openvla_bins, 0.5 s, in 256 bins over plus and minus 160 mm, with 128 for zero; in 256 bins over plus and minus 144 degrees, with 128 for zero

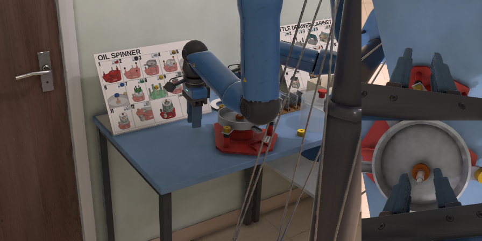R 211 -41 1623, -11 94 31, -69 -30 66, 38. L 43 2 1478, 0 91 41, -32 -39 86, 32. Base. Camera 749, -1 -91 -42

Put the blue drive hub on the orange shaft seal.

132 80 207 132 120 121 127 128 128 128 128 128 128 86 128 128 128
